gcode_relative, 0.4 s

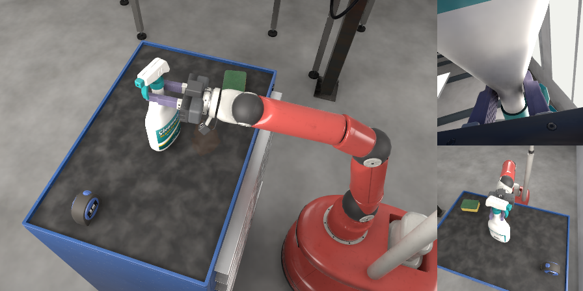R 682 151 1151, 98 15 12, -16 99 -1, 31. Camera 362 660 1787, 17 -53 -83, -95 -31 0

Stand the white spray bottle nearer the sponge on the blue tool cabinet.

G91 G1 X-1.6 Y-0.9 Z-6.0 A0.0 B0.1 C-0.5 S66.3
